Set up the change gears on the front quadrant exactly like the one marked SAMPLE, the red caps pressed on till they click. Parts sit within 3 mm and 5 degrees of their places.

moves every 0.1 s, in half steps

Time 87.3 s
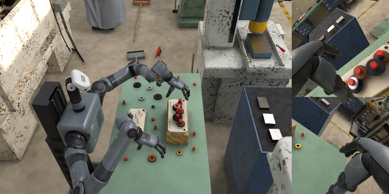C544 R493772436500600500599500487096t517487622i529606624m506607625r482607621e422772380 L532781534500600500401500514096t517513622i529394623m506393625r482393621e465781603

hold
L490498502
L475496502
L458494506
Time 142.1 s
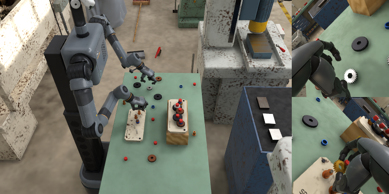C544 R473824551500600500599500512014t517525607i526567609m506545563r486543557e419765462 L488827619500600500403500524030t517486608i527422609m506456575r487460566e408733679

hold
hold
R500500500500506500500
R497502501501514498500
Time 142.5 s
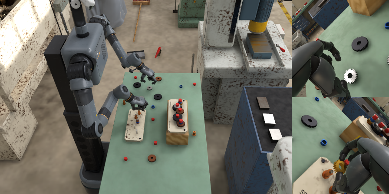C544 R473824551500600500600500509014t517525607i526567609m506545563r486543557e419765463 L488827619500600500403500524030t517486608i527422609m506456575r487460566e408733679

R495506502501522498500e489514521
R492510503501530498500
R492508503499532497500
R492510503499530497500
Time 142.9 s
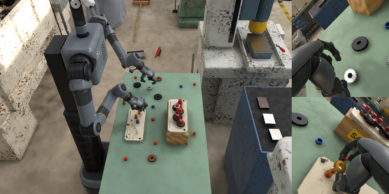C544 R472826551502600500599498488014t517525607i526567609m506545563r486543557e415769469 L488827619500600500403500524030t517486608i527422609m506456575r487460566e408733679

R494516504501520498500
R495522502501510498500
R498524499500504500500
R498524499e506502502
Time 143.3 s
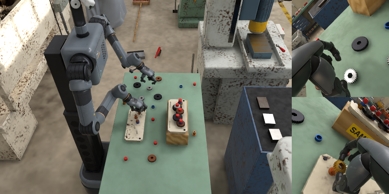C544 R471831551502600500598498480014t517525607i526567609m506545563r486543557e412771473 L488827619500600500403500524030t517486608i527422609m506456575r487460566e408733679

R500516500
hold
hold
hold
R500502500500494500500
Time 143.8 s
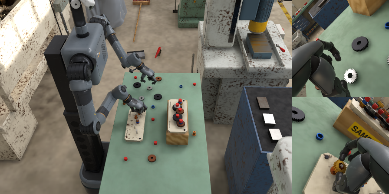C544 R471832552502600501598498481014t517525607i526567609m506545563r486543557e413771473 L488827619500600500403500524030t517486608i527422609m506456575r487460566e409733679

R500504500500490500500
R501508498500486500500
R501512498500484500500
R501518498500490500500
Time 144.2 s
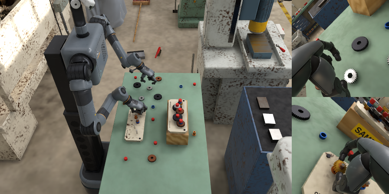C544 R471834552502600501599498490014t517525607i526567609m506545563r486543557e415770470 L488827619500600500403500524030t517486608i527422609m506456575r487460566e408733679

R500520500
R500514500
hold
hold
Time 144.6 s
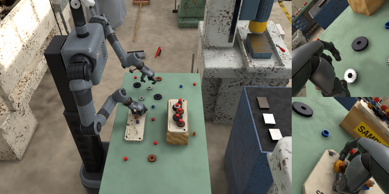C544 R471837551502600501600498492014t517525607i526567609m506545563r486543557e415770470 L488827619500600500403500524030t517486608i527422609m506456575r487460566e408733679

Rt502509497i499489495 L500492515
R500498500t501503499i500496498 L498482536
Rt500499500i500501500 L494470560
R500496500t500498500i500501500 L491462577
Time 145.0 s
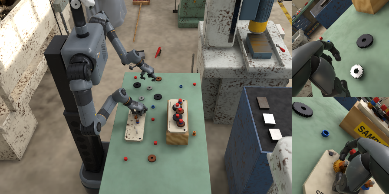C544 R471837552502600501600498492015t517525607i526568609m506545563r486543557e415770470 L487823627500600500403500524030t517486608i527422609m506456575r487460566e407726681

R500494500t500498500i500501500 L490456585
R500490500t500497500i500501500 L491456587
R500480500t500494501i501505500m500500502r500499502 L493464577
R500466500t500495500m500499506r500499505 L495474563
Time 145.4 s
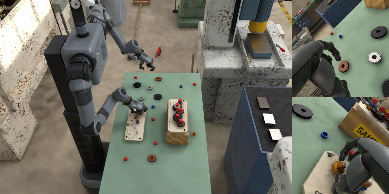C544 R471834552502600501600498492020t517521608i526570609m506545564r486542557e414770470 L485815645500600500403500524030t517486608i527422609m506456575r487460566e403709684

R506448507500498500500t500497500m500498507r500499505e511496494 L496488546
R514438519500494500500m500499507r500499505e523498503 L496500531
R533450545500492500500m500500506r500499505e537508531 L500504515
R552470568499492502500r500499504e549516558 L501502507
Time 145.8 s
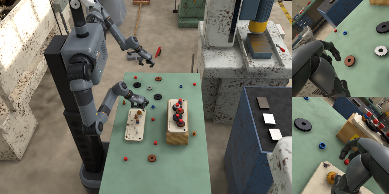C544 R475823556503600501600497495024t517518608i526574609m506543572r487541563e419770472 L484813652501600500403500524030t517486608i527422609m506456575r487460566e401706684

R562484580499490502500r500500503e558516573
R562494585499488502500r500500502e558510574
R559498581500490500500m500500501e556502574
R558498579500490500500
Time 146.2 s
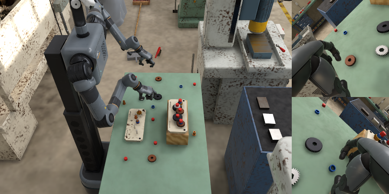C544 R488821574501600500600499503024t517518608i526574609m506543574r487540567e431772488 L485813652500600500403500524030t517486608i527422609m506456575r487460566e401706684

R559500577500490500500
R558502574502490501500
R549508564502490501500
R537512551500492500500
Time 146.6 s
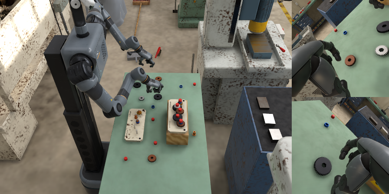C544 R499822590500600500599500510024t517518608i526574609m506543575r487540567e440770503 L485813652500600500403500524030t517486608i527422609m506456575r487460566e401706684

R523516532
R511518515503498499500
R505512504503498499500
hold
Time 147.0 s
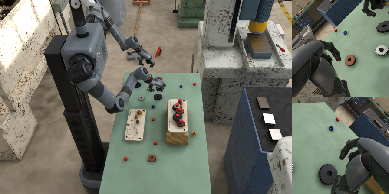C544 R503825595500600500599500512024t517518608i526574609m506543575r487540567e443768508 L484813652500600500403500524030t517486608i527422609m506456575r487460566e401706684

hold
hold
R500504500500494500500t500495502i500506502e509496493
R500510500500488500500t500489510i501511510
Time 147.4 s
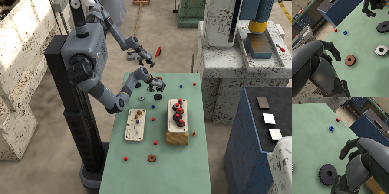C544 R503826595500600500599500514026t517517608i527575609m506543575r487540567e443768507 L484813652500600500403500524030t517486608i527422609m506456575r487460566e401706684

R501516498500480500500t500489512i501509511
R503520499500474500500
R503522499500470500500t500497503i500503503
R503526499500468500500t500499501
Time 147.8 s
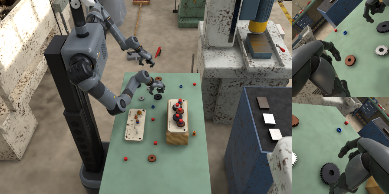C544 R503830594500600500595500532042t517506620i527585620m506543575r487540567e445767504 L484813652500600500403500524030t517486608i527422609m506456575r487460566e401706684

R503522499502470501500
R503522499502474501500
R500526500500482500500
R500532500500492500500
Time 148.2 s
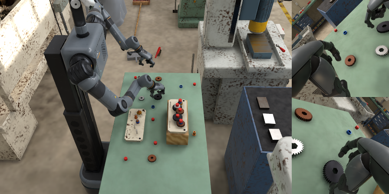C544 R504835594500600500587500549043t517506620i527587621m506543575r487540567e448766501 L485813652500600500403500524030t517486608i527422609m506456575r487460566e401706684

R500532500
R498528499
R498516499500500500500
hold
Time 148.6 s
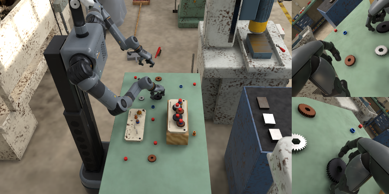C544 R503839595500600500586500550043t515506620i527587621m506543575r487540567e447766503 L484813652501600500403500524030t517486608i527422609m506456575r487460566e401706684

R502516496
Rt502499500
Rt502502497i500497496
Rt502505493i500495493
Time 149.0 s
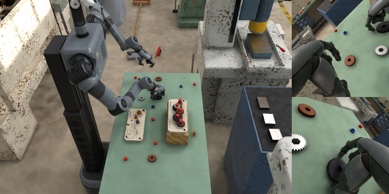C544 R504839595499600500586500551043t515505619i527586620m506543575r487540567e447766503 L484813652501600500403500524030t517486608i527422609m506456575r487460566e401706684

hold
R503508497t501506493i500496493
R503502499501500498500t500504497i500499500
Rt500509501i499491500m500500498r500500498
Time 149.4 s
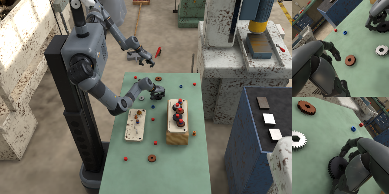C544 R504841594500600500586500550036t517511611i527582612m506543575r487540567e447766503 L485813652500600500403500524030t517486608i527422609m506456575r487460566e401706684

Rt501517500i499482498m500500497r500500497
Rt502524497i498475493
Rm500500497r500500497
R501500498t503523495i498477492m500500497r500500497
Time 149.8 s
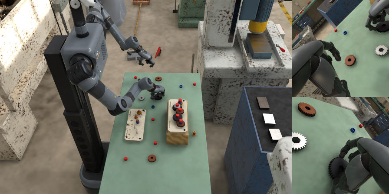C544 R504840595500600500586500551031t516514613i527579614m506543572r487540564e447766503 L484813652501600500403500524030t517486608i527422609m506456575r487460566e401706684

R502500496m500500497
R502486494m500500497r500500497e507496488
R501468494500502500500i498480493m500500497e510494482
R495442491499508502500e508496477
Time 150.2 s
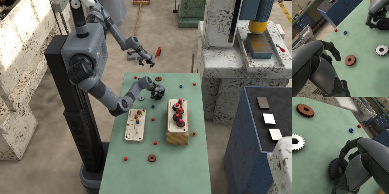C544 R504836594500600500587500550031t514513613i527576613m506544568r487541560e448766501 L485813652500600500403500524030t517486608i527422609m506456575r487460566e401706684

R488424482498512504500t505524494m500500497r500501497e502498470
R476426459498514506500e492500453
R463442439498516506500e480504439
R455464422497518507500t506525494i499482495m500501498r500501499e466508431
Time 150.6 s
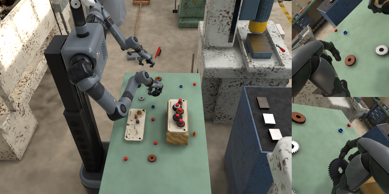C544 R499822586497600499591503541031t514513613i527576612m506544565r487541557e446766491 L485813652500600500403500524030t517486608i527422609m506456575r487460566e401706684

R448480413497518507500e456508429
R448488408497518507500e451502427
R448488408497518507500e448498428
R449488409497518507500e445492429
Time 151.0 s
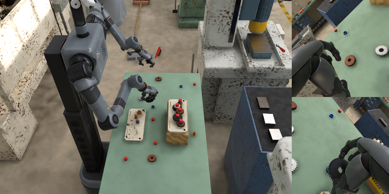C544 R488819567492600499596508528031t515513614i527577613m506545564r487542557e436767475 L485813652500600500403500524030t517486608i527422609m506456575r487460566e401706684

R449488411497518507500e445488431
R449490411497518507500e444482433
R452492414498518506500e444478437
R457500423498514506500
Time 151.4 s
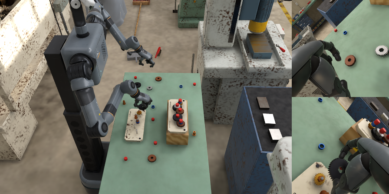C544 R477816548487599499598513515031t515513614i527577613m506545564r487542557e424763461 L485813652500600500403500524030t517486608i527422609m506456575r487460566e401706684

R465510439498512506500
R477518462498508506500
R488518482497506503500
R497512492
